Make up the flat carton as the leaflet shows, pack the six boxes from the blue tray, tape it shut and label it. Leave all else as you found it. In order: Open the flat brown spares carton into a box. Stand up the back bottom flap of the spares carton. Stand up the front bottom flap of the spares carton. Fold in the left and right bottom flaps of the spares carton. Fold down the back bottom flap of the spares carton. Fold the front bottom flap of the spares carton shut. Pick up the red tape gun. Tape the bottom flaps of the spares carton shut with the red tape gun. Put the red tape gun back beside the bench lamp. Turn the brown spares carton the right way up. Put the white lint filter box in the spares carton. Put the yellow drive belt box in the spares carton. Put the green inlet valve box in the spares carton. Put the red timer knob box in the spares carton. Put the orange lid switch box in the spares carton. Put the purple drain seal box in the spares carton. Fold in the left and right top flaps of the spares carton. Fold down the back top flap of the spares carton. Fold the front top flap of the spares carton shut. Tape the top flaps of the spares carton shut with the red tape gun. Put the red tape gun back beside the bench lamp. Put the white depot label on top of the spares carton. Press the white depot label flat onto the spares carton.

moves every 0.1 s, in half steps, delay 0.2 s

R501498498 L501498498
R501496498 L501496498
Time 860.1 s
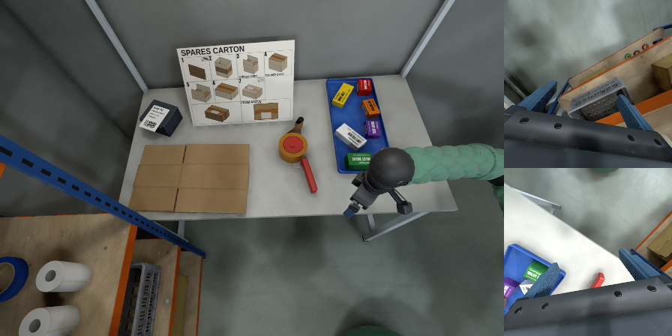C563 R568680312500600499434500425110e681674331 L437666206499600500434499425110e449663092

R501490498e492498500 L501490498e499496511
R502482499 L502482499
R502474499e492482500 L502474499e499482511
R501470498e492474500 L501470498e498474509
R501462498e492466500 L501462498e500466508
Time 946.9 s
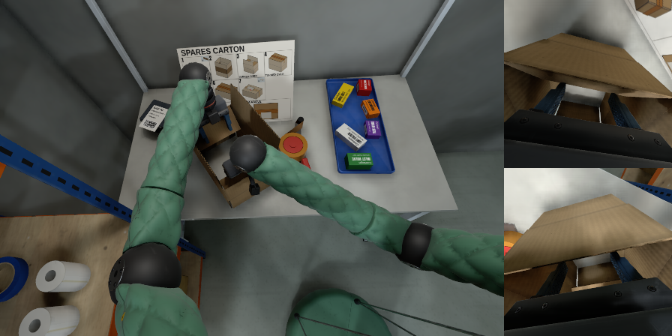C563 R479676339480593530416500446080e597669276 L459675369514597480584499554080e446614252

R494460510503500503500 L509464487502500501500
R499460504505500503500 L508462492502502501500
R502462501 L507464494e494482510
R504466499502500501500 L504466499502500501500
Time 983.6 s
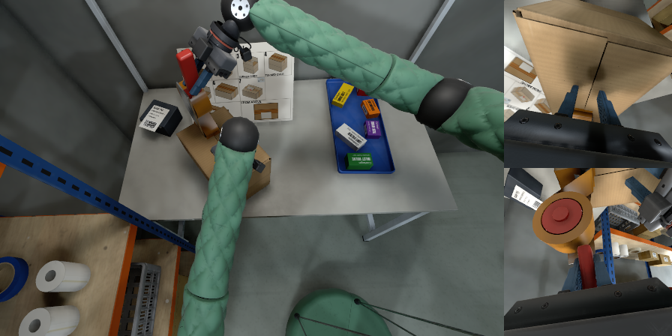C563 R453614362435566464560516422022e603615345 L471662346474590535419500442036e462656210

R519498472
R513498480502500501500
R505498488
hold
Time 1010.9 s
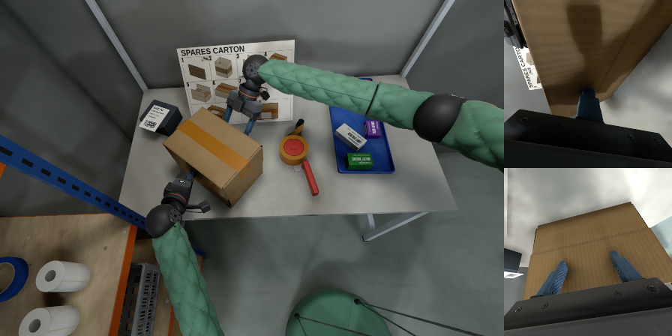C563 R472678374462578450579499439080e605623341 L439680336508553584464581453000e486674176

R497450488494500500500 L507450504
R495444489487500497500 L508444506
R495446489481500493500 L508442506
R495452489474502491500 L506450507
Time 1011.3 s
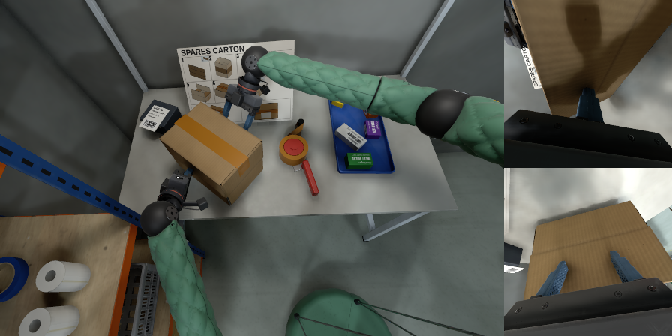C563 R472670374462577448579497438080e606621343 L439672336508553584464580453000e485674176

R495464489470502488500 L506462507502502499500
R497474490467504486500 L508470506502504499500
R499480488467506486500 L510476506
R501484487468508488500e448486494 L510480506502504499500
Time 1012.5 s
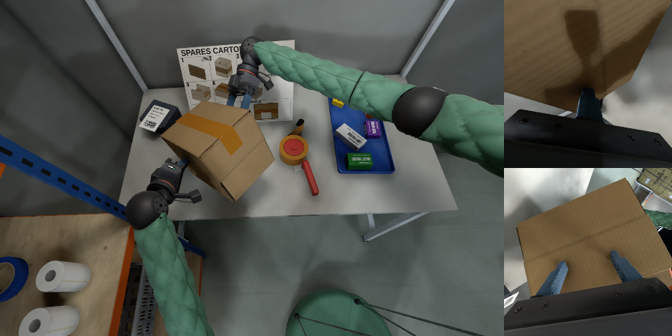C563 R474657372469541414559438449080e591617341 L440658337512553584462581455000e479672180

R504498486471514485500 L510494507500504500500
R504498486471516485500 L510496507500504500500
R504498486473516485500 L510498507502506499500
R505500488473516485500e495512489 L512498507
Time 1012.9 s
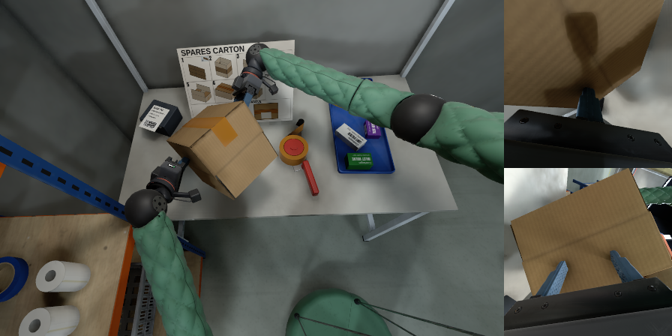C563 R475657372463526411546422458080e591620339 L440658337514553583461580455000e478671180

R505500488473516487500 L512498507502504499500
R505500488475518484500 L513498509502504499500
R505500488475518484500 L510498507502506499500
R503500489475518484500 L510500507
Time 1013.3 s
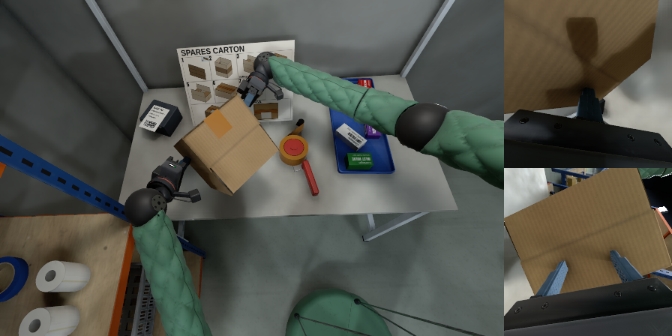C563 R477657371455514412532410470080e595625337 L441658338516553583459580457000e477671181

R503504489474518482500 L510502507502504499500
R503502489476518482500 L512502507502504499500
R505502488476518482500 L512502507500506500500
R505502488476518482500e521518488 L512502507
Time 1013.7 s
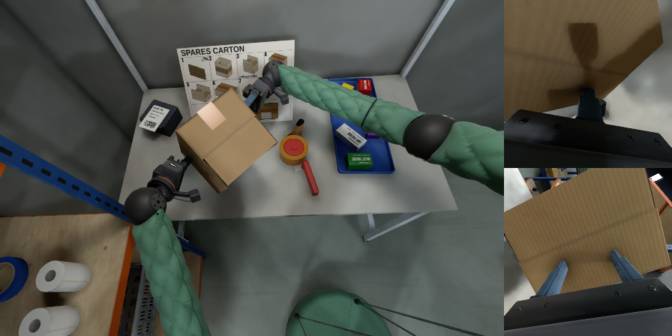C563 R478658370444504417516403484080e602632333 L442659339519553583458581458000e476671181

R503502489478518481500 L510502507502504499500
R503502489478518481500 L512504507502506499500
R503502489478520481500 L510502507
R503504489480520481500 L510504507502504499500
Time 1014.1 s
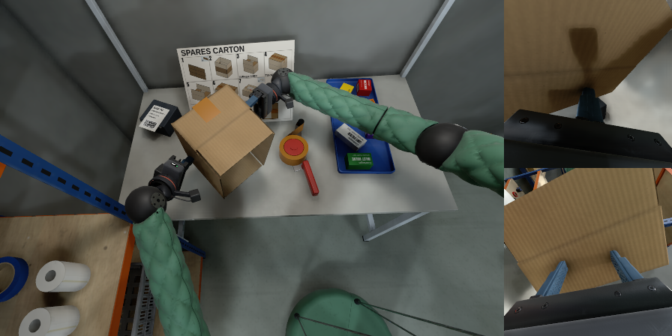C563 R480659370434500425501400500080e612637330 L443660339521553582457580459000e475670181

R503504489480518481500 L510504506502504499500
R506504490480518479500 L510504506502506499500
R506504490480518479500 L510504507
R504504493481518478500 L512504507502504499500
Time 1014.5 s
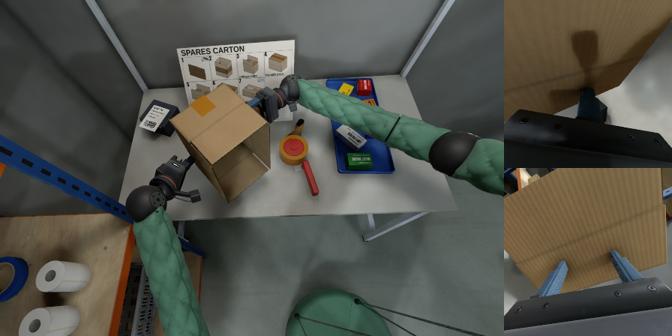C563 R482660369423500436487402516080e622642327 L443662340524553582456581461000e475670182

R504504493481518476500e525496501 L512504507500506500500
R504504491481516476500 L512504505
R502504493481516476500 L512504505502504499500
R502506491481516476500 L512506505501504498500
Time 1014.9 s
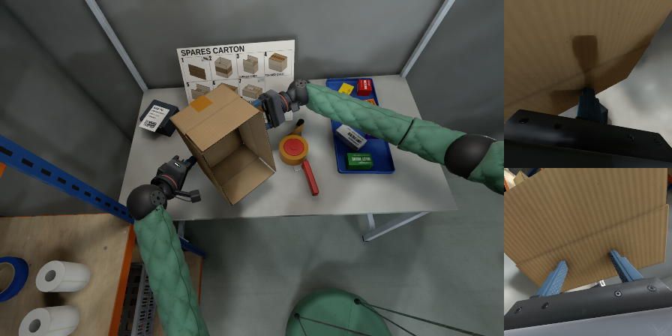C563 R483662369416505446474409532080e631644326 L444663341526553580454580462000e474669182

R502506491483516476500 L510506506501504498500
R501506489483516476500 L510506506502504499500
R503508489482516474500e520478521 L510508506502504499500
R503508489482514472500 L510510506502504499500
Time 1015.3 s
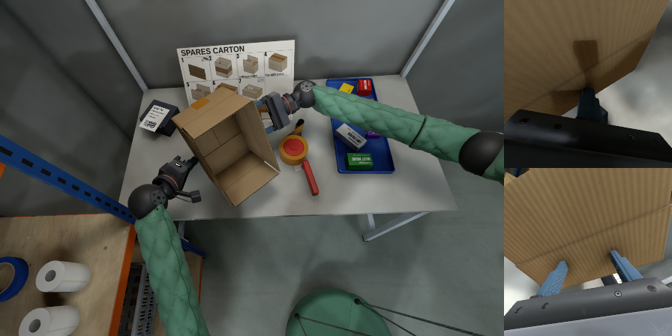C563 R485664368411515456462422550080e642641327 L445666341529553580454581463000e474669183

R502510491482514472500 L512510505502504499500
R502508491482512474500 L510510506502504499500
R502510491484512471500 L509510504
R500510492484510471500 L509510504500504500500
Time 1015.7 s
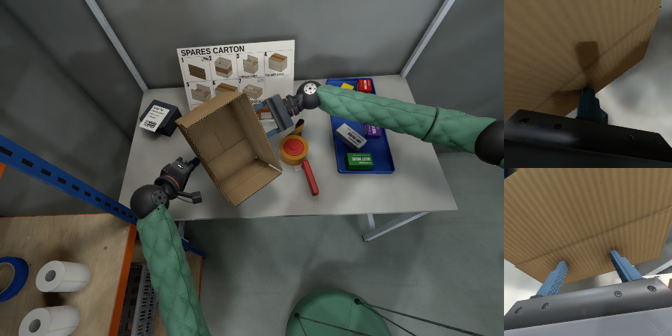C563 R486666368411526462455436562080e647636331 L446668342530553579453581464000e473669183

R500512492484510471500 L509512504
R500514492482508472500 L507516504
R500516492481508470500e476462534 L507518504501502498500
R498518492483506469500 L509518504502504499500
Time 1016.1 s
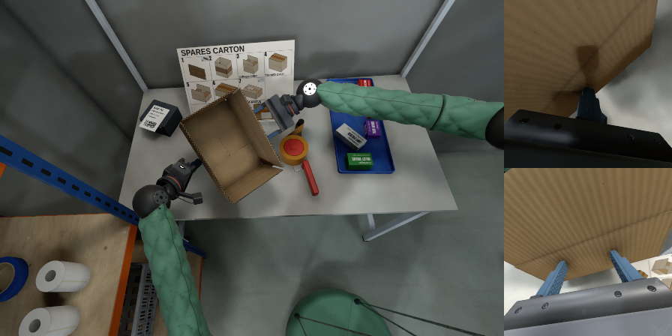C563 R488669368415540465449455573080e650628337 L446671342531553579452580465000e473669183

R498520494483506469500 L509518504
R498524492483504469500 L509522504
R496526493483502469500 L509528502501502498500e514502519
R495534491484502471500 L509536502
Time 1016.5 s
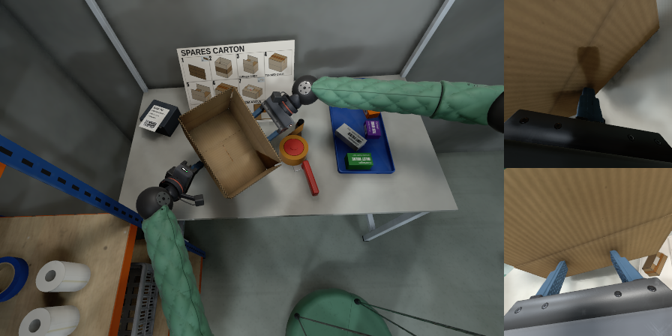C563 R488674368424553463445477581080e648620344 L446676343532553578451580466000e474669183

R494540493486502473500 L507542502
R492546492491500482500 L507548502
R492546492e453516495 L509548502
R493542491498500499500 L509542502
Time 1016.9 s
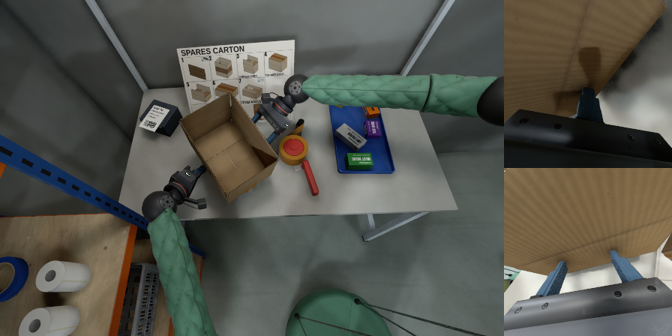C563 R488682368435563458444497583080e640616347 L446685343533553578452581466000e476670183

R494532493 L509532504
R495524491 L509524504
R495516489 L509518502
hold
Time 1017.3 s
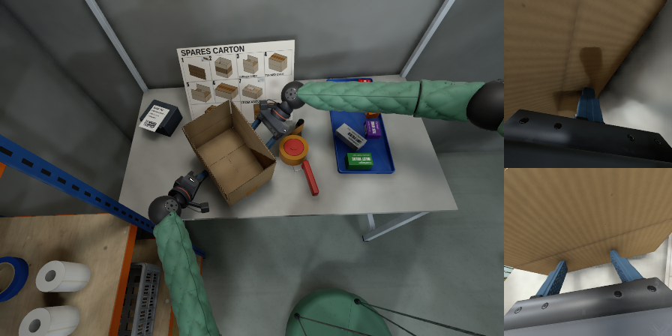C563 R488691369437564457444500583080e636619346 L447693343533553578452581466000e478671183

R493500491
hold
hold
R494500493 L507502502
R496502493 L507504502
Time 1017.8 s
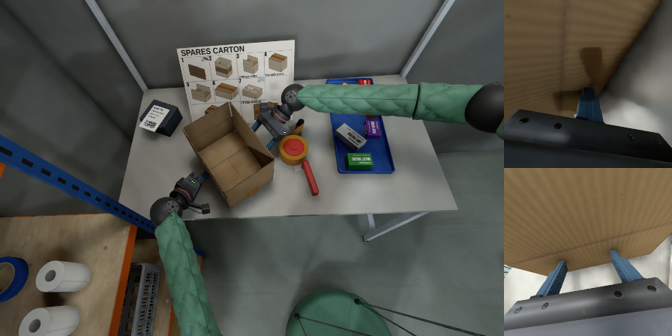C563 R488693368437564457444500583080e635620345 L447695343533553578452581466000e479671183

R498502494 L504504501
R498500494
R498498494 L502498499
hold
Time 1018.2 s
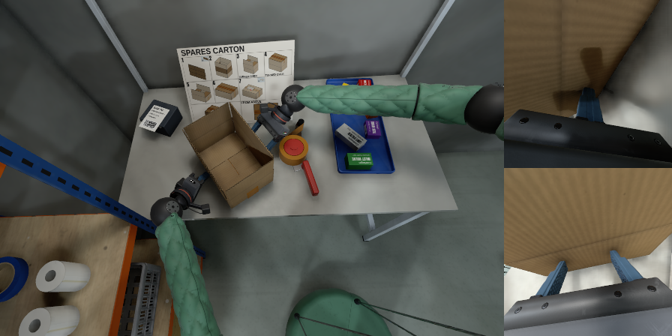C563 R489694368436564457444500583080e635620345 L447696343533553578452581466000e479671183

hold
L504498501
hold
R501498498 L501498498
R506496500 L496496495
R514482506 L495494491
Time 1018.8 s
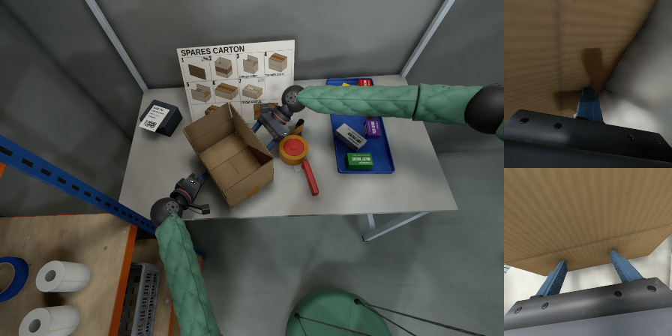C563 R489694368436564457444500583080e636620345 L446697343533553578452581466000e479671183

R525466514 L497492488
R543452519504496501500 L500490484
R560442523509488502500 L498486480
R570448520516480504500e540466516 L498486480
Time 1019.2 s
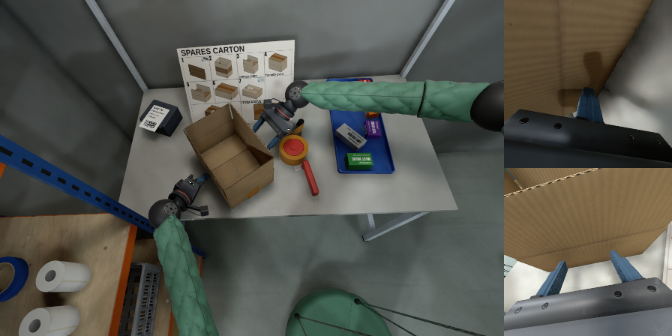C563 R494688371437564457443498582080e641617346 L446696340534553578452581466000e478671181

R573460515522476506500 L498488478
R571468509522472506500 L498488480
R569466510522472504500 L497490480
R569466510524472504500 L497490482
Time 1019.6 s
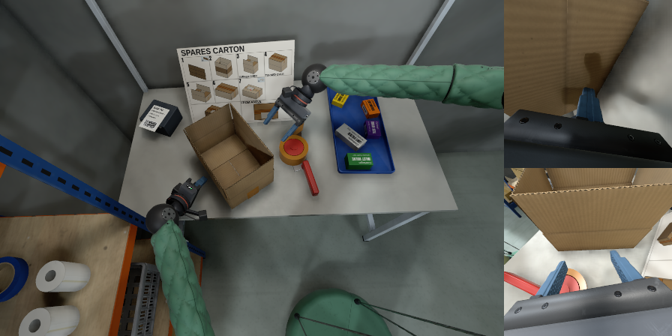C563 R508680375440568457432486572080e651611349 L445694337533553578452581466000e478671178

R571468509524470506500 L498488484
R564476505522472504500 L499490488
R559484502523472502500e524476504 L499494490
R556492501523470502500
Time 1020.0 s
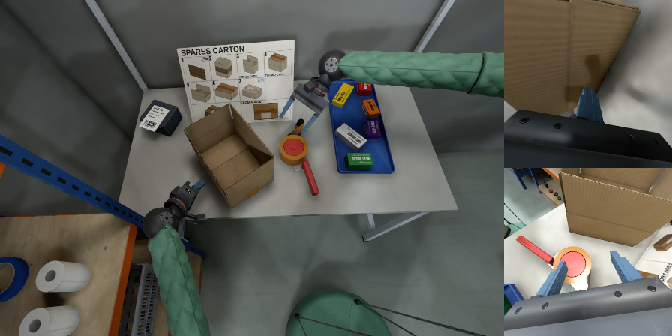C563 R523674377447573457419472552080e663605349 L445692334534553578452581466000e478672175

R556494501523470502500
R552498500523472500500
R551496502525472499500
R552496502525472499500
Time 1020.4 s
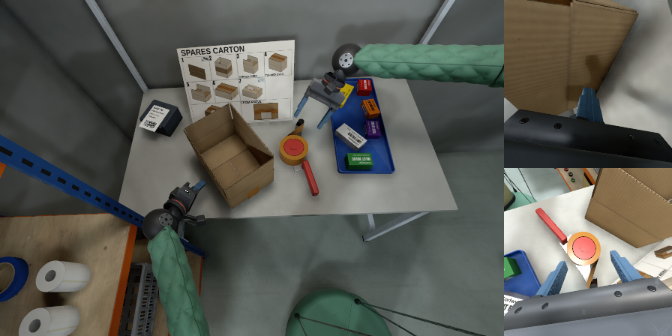C563 R536673378455580460411463528080e672600349 L445692333534553578452581466000e478671174

R557496503525472499500
R556498501522472496500e521478500
R559500502521472494500
R557500503523472494500
